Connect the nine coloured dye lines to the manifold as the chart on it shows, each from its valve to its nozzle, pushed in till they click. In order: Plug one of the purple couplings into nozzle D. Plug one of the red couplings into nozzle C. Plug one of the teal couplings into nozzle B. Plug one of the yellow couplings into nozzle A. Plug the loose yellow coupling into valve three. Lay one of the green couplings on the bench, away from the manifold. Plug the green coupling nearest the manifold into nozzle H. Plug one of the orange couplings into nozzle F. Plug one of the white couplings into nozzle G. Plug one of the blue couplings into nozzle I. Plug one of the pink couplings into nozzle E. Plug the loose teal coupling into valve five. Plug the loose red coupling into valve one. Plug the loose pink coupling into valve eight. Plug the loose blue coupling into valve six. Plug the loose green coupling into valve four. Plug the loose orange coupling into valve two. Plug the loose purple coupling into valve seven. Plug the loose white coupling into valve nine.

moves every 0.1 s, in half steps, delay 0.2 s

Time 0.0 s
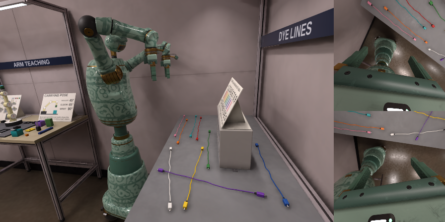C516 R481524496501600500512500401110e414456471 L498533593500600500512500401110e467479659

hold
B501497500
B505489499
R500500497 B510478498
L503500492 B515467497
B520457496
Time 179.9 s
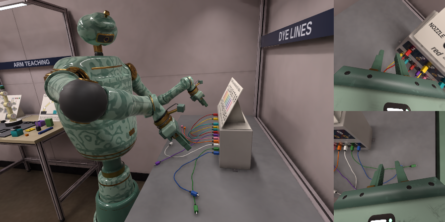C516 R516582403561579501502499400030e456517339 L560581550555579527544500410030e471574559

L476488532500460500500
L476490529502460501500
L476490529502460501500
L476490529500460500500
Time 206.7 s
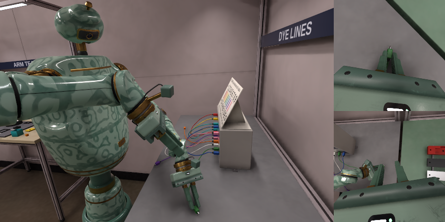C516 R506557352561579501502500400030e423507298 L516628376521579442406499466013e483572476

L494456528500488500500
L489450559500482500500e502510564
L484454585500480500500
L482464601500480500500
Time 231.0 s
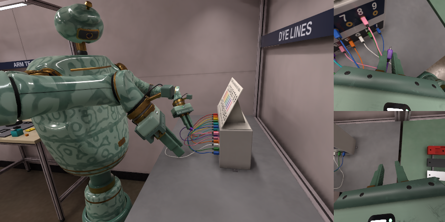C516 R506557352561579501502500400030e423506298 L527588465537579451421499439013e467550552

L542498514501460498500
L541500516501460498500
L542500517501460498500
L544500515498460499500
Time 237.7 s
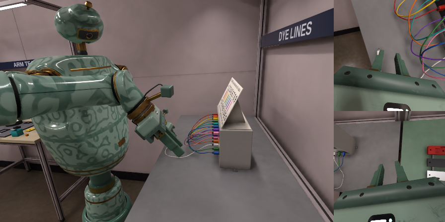C516 R506557352561579501502500400030e423506298 L498615501541579546576498435030e435579535

hold
hold
L499502502
L499510504500492500500e490510483
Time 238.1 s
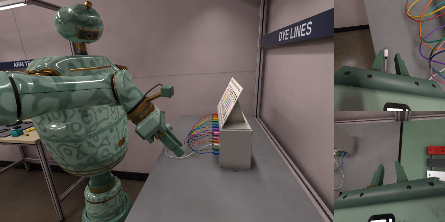C516 R506557352561579501502500400030e423506298 L496616502538579549580499439030e430581532

L500522507500484500500e480520463
L500538510502478501500e478524453
L502550514502478501500e488516466
L503546512500486500500
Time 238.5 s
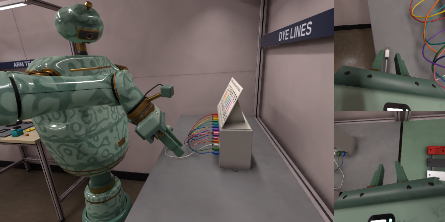C516 R506557352561579501502500400030e423506298 L496621504533579552585500448030e427584526

L503534510
L502518504
L500506500
hold
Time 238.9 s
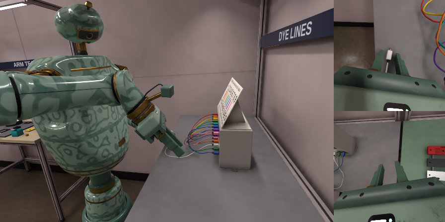C516 R506557352561579501502500400030e423506298 L497628506529579555588500453030e428585525

hold
L499500502500500500470
hold
hold
hold
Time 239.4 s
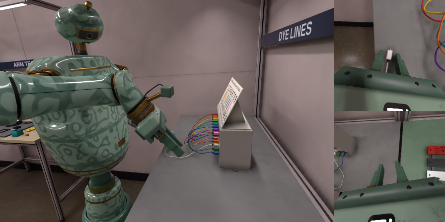C516 R506557352561579501502500400030e423506298 L497628506529579554588500453013e428585525

L500496497500502500500
L498476489500508500500
L500454477500514500500
L513444462500524500500
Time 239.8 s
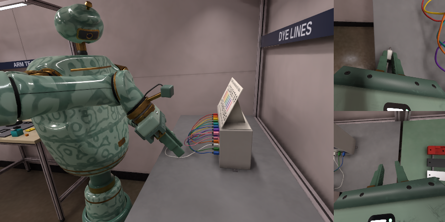C516 R506557352561579501502500400030e423506298 L496628505530579554588500452013e427585525

L531446451500532500500e532504494
L546452445500536500500e551504495
L552460444500536500500e558502496
L552458444500536500500e558500493
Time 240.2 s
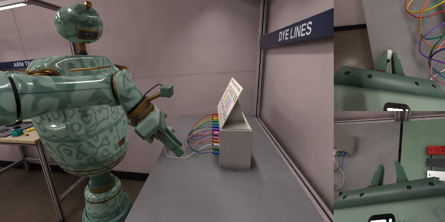C516 R506557352561579501502500400030e423506298 L502615495541579546575500434013e432586524

L552452444500538500500e559498491
L550444443500538500500e559498484
L550440443498538499500e560498480
L550434443497538500500e562496474
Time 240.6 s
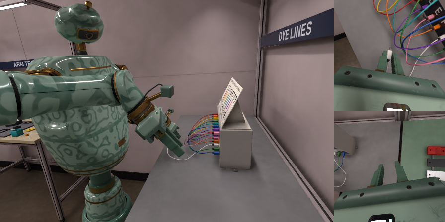C516 R506557352561579501502500400030e423506298 L511607485551579536557501418013e445586521

L550434443499538502500e564494471
L550438443500536500500e566488472
L549446441498536499500
L549462441498536499500
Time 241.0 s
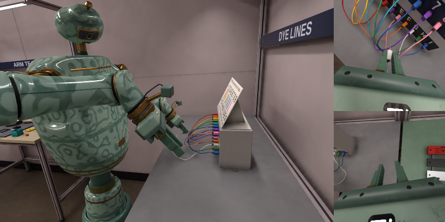C516 R506557352561579501502500400030e423506298 L523592471558579519530500404013e458585515

L549482441500538500500
L547494443500538500500
L549502444498538499500
L557516447497538500500
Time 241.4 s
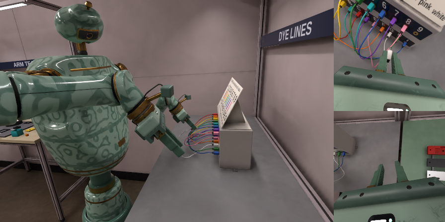C516 R506557352561579501502500400030e423506298 L532587460561579505507501400013e471579514

L562528457497536500500
L553530472498526499500
L538526486498516499500
L519514494
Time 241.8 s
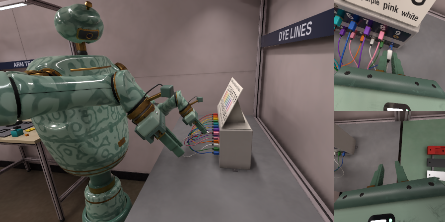C516 R506557352561579501502500400030e423506298 L546592449560579488480500402013e479573516

L506506499
hold
hold
hold
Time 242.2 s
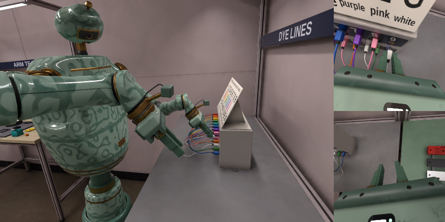C516 R506557352561579501502500400030e423506298 L548593448560579485476500403013e479572516

hold
L499500502
L499502502
hold
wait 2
